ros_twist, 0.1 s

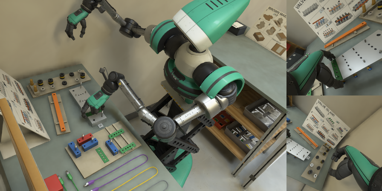R 447 -428 1123, 1 1 -100, 99 10 1, 30, tips 15 24 124, 24 69 125, 6 69 125, -10 40 66, -21 39 59. L 478 -113 888, 0 0 -100, -99 -11 0, 84, tips 15 3 124, 24 -96 126, 6 -96 125, -10 -41 59, -21 -41 54. Base. Camera 800 638 1801, -46 -57 -68, -85 50 16

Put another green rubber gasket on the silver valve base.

right_twist: {linear: {x: 0.000, y: 0.000, z: 0.000}, angular: {x: 0.00, y: 0.00, z: 0.00}}
right_gripper: {position: 0.030}
right_thumb: {thumb_x: 0.000, thumb_y: 0.000, thumb_z: 0.000}
right_index: {index_x: 0.000, index_y: 0.000, index_z: 0.000}
right_middle: {middle_x: 0.000, middle_y: 0.000, middle_z: 0.000}
right_ring: {ring_x: 0.000, ring_y: 0.000, ring_z: 0.000}
right_little: {little_x: 0.000, little_y: 0.000, little_z: 0.000}
left_twist: {linear: {x: -0.009, y: 0.028, z: 0.072}, angular: {x: 0.00, y: 0.00, z: 0.00}}
left_gripper: {position: 0.086}
left_thumb: {thumb_x: 0.000, thumb_y: 0.000, thumb_z: 0.000}
left_index: {index_x: 0.001, index_y: -0.019, index_z: -0.001}
left_middle: {middle_x: 0.000, middle_y: 0.000, middle_z: 0.000}
left_ring: {ring_x: 0.000, ring_y: 0.000, ring_z: 0.000}
left_little: {little_x: -0.004, little_y: -0.008, little_z: 0.026}
cmd_vel: {linear: {x: 0.000, y: 0.000}, angular: {z: 0.00}}
